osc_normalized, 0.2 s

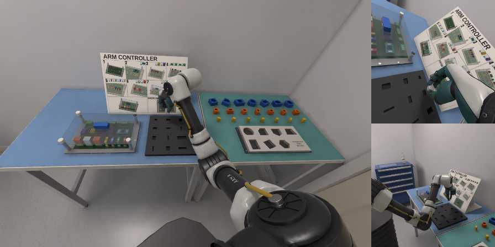R 584 -313 112, 0 0 -100, 98 20 0, 9, tips 14 34 124, 24 57 125, 5 60 125, -10 43 56, -22 42 51. Base. Head -36 40. Camera 135 -54 574, 51 -45 -73, -58 -81 9

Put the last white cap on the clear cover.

[0.098, 0.144, -0.005, -0.006, -0.008, 0.036, 1.00, 0.000, 0.000, 0.000, 0.000, 0.000, 0.000, 0.000, 0.000, 0.000, 0.000, 0.000, 0.000, 0.000, 0.000, 0.000, 0.000, 0.000, 0.000, 0.000, 0.000]
